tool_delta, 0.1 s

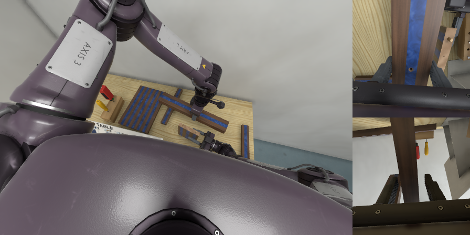R 94 679 214, -88 0 48, -48 0 -88, 50. L 111 572 296, 0 100 0, -48 -1 -88, 64. Base. Camera 788, 0 90 43, 100 0 0

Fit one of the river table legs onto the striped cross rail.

R499500525500500500500 L500500498500500500490 B500500500
